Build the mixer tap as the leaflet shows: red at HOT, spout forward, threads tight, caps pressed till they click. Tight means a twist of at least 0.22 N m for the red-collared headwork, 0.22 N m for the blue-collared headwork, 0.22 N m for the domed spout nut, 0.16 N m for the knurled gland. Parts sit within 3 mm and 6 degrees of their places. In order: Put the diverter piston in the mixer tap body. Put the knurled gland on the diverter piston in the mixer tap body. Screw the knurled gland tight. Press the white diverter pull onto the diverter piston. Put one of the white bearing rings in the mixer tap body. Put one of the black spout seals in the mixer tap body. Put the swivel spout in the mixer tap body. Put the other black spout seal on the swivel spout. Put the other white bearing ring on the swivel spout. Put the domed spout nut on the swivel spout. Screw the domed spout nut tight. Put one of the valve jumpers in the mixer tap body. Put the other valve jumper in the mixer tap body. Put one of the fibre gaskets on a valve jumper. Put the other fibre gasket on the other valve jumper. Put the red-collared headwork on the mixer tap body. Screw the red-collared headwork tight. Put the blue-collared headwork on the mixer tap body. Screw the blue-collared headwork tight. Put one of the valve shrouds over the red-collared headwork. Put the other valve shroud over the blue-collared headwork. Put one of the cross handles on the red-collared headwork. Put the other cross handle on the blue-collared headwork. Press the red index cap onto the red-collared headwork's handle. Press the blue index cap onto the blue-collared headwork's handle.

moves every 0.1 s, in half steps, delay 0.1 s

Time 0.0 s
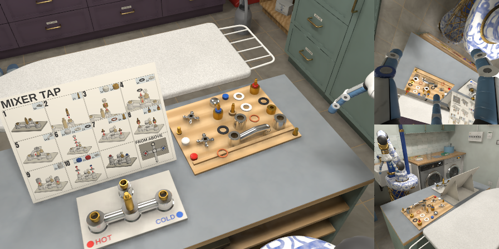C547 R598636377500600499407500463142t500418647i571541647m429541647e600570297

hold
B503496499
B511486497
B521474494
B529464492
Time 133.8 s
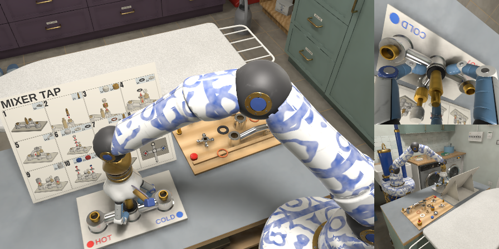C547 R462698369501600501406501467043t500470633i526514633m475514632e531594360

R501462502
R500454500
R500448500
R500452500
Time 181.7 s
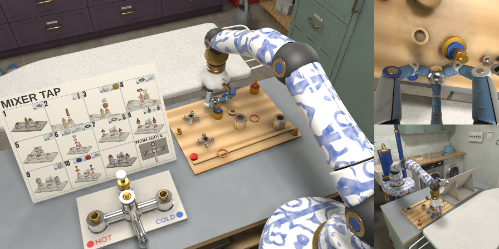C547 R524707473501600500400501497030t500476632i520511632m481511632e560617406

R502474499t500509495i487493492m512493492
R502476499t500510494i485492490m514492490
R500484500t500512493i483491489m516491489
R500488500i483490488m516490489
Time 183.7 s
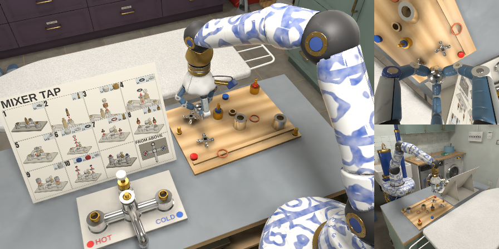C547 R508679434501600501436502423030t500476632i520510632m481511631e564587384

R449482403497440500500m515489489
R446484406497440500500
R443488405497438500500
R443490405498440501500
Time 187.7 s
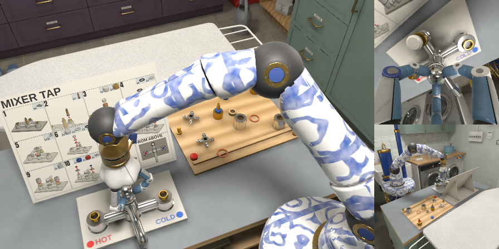C547 R463685369501600501571500430030t500476632i520510632m481511632e538594372

R500500500500570500500
R500500500500586500500
R500500500500598500500
R500500500499604498500
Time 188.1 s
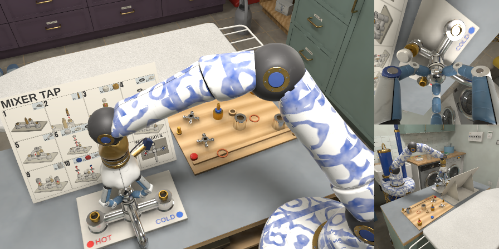C547 R463685369500600501524501403030t500476632i520510632m481511632e538592368

R500500500499606498500
R500500500500606500500
R500500500500606500500
R500500500500606500500
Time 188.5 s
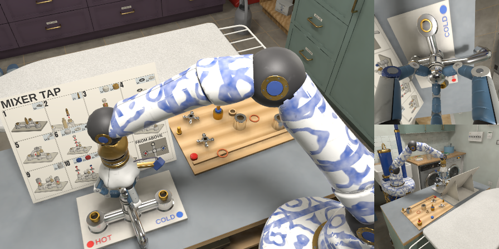C547 R462685369501600501451501413030t500476632i520510632m481511632e537590363

R500500500500606500500
R500500500500604500500
R500500500500604500500
R500500500500604500500
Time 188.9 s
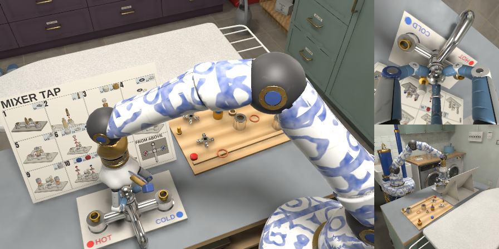C547 R462685369501600501404501472030t500476632i520510632m481510632e535589358

R500500500500606500500m515487489
R500500500500606500500
R500500500500606500500
R500500500501606502500
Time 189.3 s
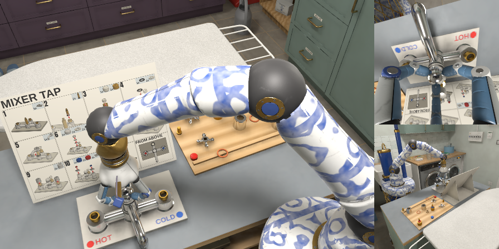C547 R462685369501600500412501547030t500476632i519510632m480510632e534589353

R500500500501604502500
R500500500500606500500
R500500500500606500500
R502500499500604500500e492500469
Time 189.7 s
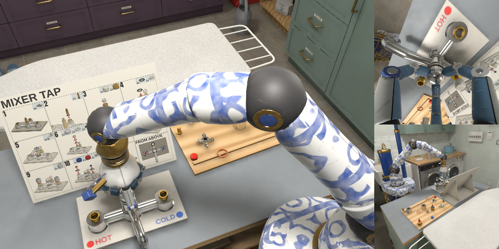C547 R462685369501600500469500595030t500476632i519510632m480510632e533588348

R502500499500604500500
R502500499500606500500
R502500499501606502500
R502500499502606499500i484491489m515488489
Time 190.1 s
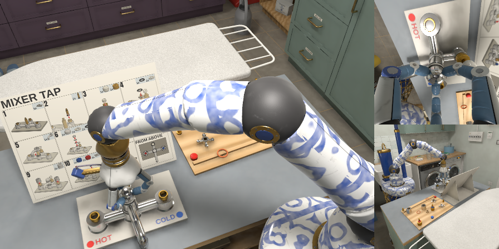C547 R463685369500600499543500590030t500476632i519510632m480510632e531589343

R502500499502606499500
R499500498500606500500
R499500498500598500500
R500500500500562500500
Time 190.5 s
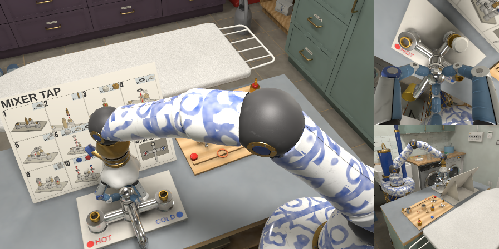C547 R463685369500600500593500536030t500476632i519510632m480510632e530589338

hold
R500500500
hold
Rt500510494i487493492m512491492
R500500500502496499500t500503499i495497498m504497498
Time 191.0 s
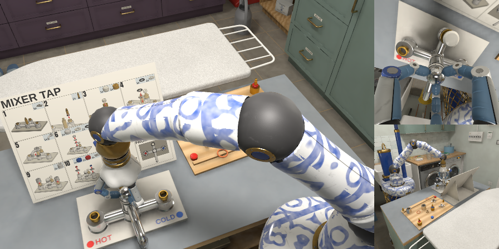C547 R463685369500600500598500518030t500476632i519510632m480510632e529590336

R500500500502492499500t500499500i501500500m500500501
R500500500500488500500t500498500m499501500
R500502500500486500500t500498500i502501500m499501500
R500502500500476500500t500498500m498501500
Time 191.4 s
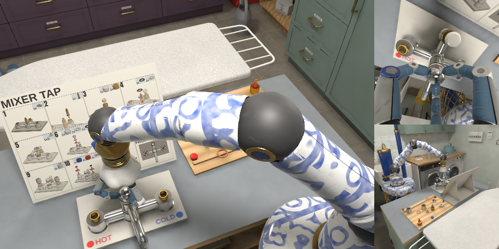C547 R463685369500600500597500524033t500474632i521511632m479511633e529590336

R500500500500462500500t500496500i503502499m497502499
R500498500500434500500t500497500i503501500
R499500498500406500500t500499500i503501500
R500500500500392500500i502501500m499502500
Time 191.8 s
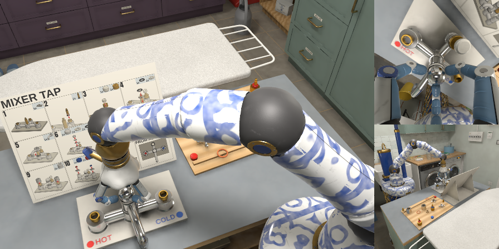C547 R463685369500600500582499558040t500471632i524513632m476512632e530589338

R500498500500390500500i501501500m499502501
R500498500500390500500
R498500501500388500500i500501501
R498500501500388500500
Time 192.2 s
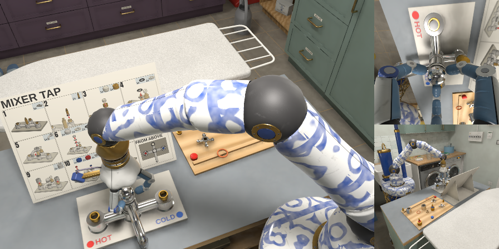C547 R463685369500600501515499599042t500471632i525514632m475514632e532588343

R500498500499388498500
R502498499499390498500t500500501
R500500500500390500500
R500500500498390501500
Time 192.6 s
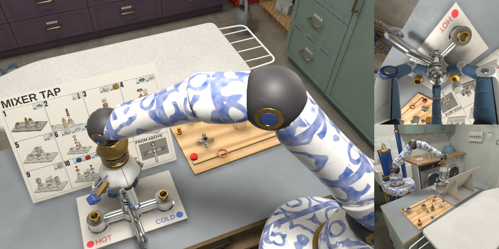C547 R463685369501600501439500579042t500471633i525515633m475514632e533588349

R500500500498390501500
R501500502500390500500
R500500500500388500500
R500500500500388500500
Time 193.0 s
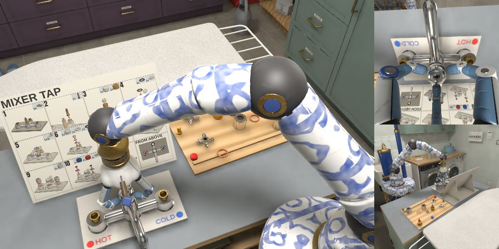C547 R463685369500600501401500511042t500471633i525515633m475514632e535588354

R500498500500390500500
R502498499500390500500
R502500499500388500500
R500500500500388500500e501506519
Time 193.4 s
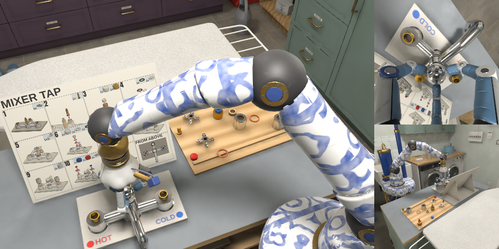C547 R463685369500600500423500436042t500471633i525515633m475514632e536589360

R500500500500390500500
R500500500500390500500
R501500502500390500500
R500498500500388500500
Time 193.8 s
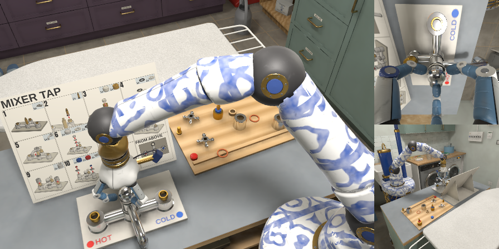C547 R463685369501600500493500400042t500471633i525515633m475514632e537591364

R500498500500396500500
R500500500500436500500
R500500500500476500500
hold
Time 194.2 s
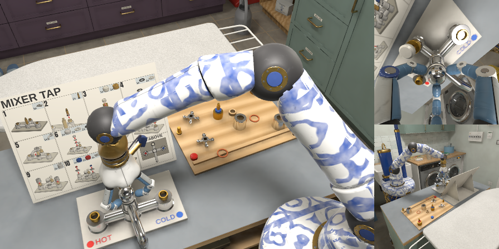C547 R463685369501600500550500413042t500471633i525515633m475514632e537593369

hold
Rt500503500i497498500m502499500
Rt500506500i495497500m504498500
hold
Rt500504500i495497500m504498500
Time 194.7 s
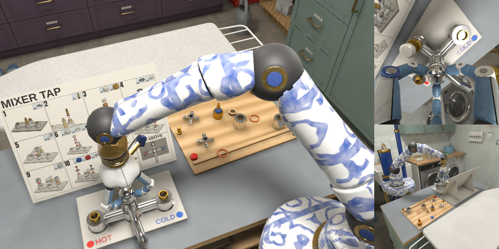C547 R462685369501600501550500413037t500474633i523513633m477514632e537593369

Rt500498499i500500499m504498500
Ri500500499m502499500
Rt500504497i492495495m506496496
Rt500510495i486492491m512493492
Ri486492492
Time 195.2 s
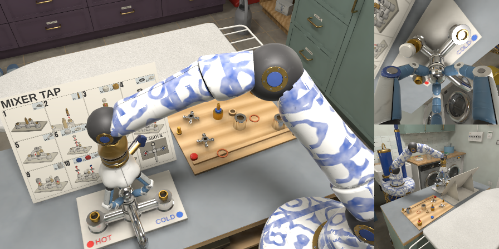C547 R463685369501600501550500413031t500476632i521512632m480511632e537593369

Ri486492492m512493493
R500498500500502500500t500508496
R500498500500514500500
R500500500500532500500
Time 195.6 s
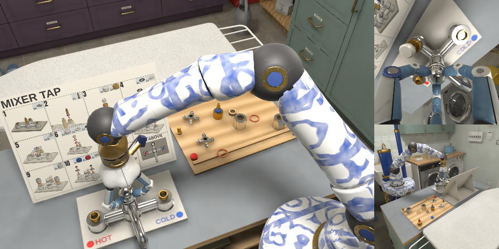C547 R463685369501600501549500413030t500477632i520511632m481511632e537593369

R500500500500552500500
R500500500500570500500
R500500500500588500500t500509495i486492491m513493492
R500500500500600500500t500510494i484491489m515492490
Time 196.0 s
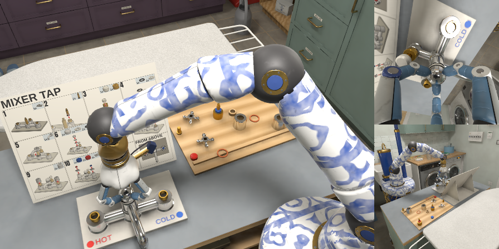C547 R463685369501600501509501400030t500477632i520511632m481511632e537592367

R500500500500606500500t500512494i482490488m516491489
R500500500500606500500t500512493i481490487m517491488
R500500500500606500500
R500500500500606500500i482489487
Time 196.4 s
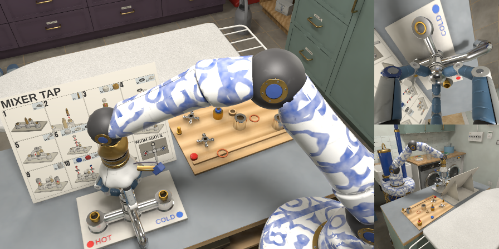C547 R463685369501600501438501422030t500477631i519512632m480511632e536590361

R500500500500606500500
R500500500500606500500
R500500500500606500500
R500500500500608500500
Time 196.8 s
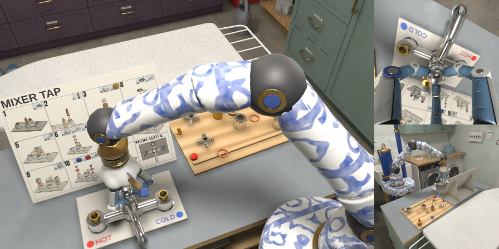C547 R463685369501600501401501487030t500477631i519512632m480511632e535589356

R500500500500606500500
R500500500500608500500
R500500500501608502500
R500500500501606502500
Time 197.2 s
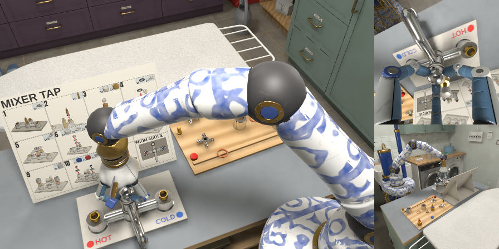C547 R463685369501600500421501561030t500477631i519512632m480511632e533588351

R500500500500606500500
R500500500500606500500
R500500500500606500500
R500500500500606500500
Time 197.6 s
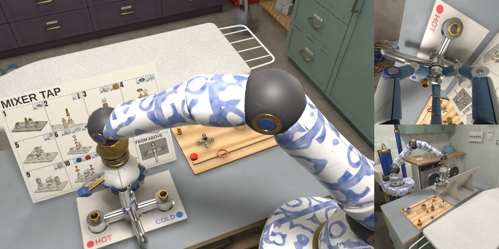C547 R463685369501600500486500599030t500477631i519512632m480511632e532588347

R500500500500606500500
R500500500502608499500m518493488
R500500500502608499500
R500500500502606499500
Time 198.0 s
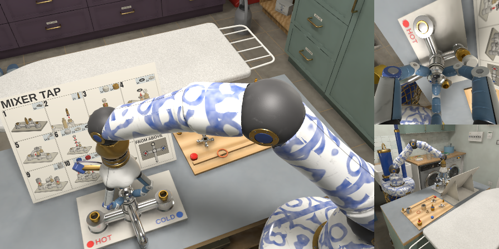C547 R463685369501600500559500581030t500477631i519512632m480511632e531589342

R500500500500606500500
R500500500500600500500
R500500500502564499500
R500500500502524499500
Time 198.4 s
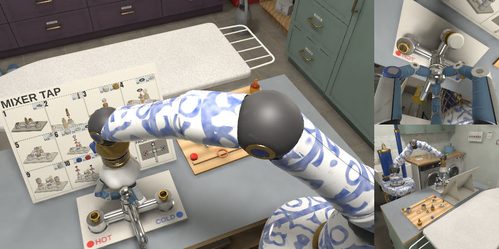C547 R463685369500600500598500522030t500477631i519512632m480511632e529590337

Rt500511494i484490489m516494490
Rt500508496i488491492m513496493
Rt500506497i491493494m510497495
R500500500500496500500t500502499i496498498m504499498
R500500500500492500500t500499500i500500501m500499500
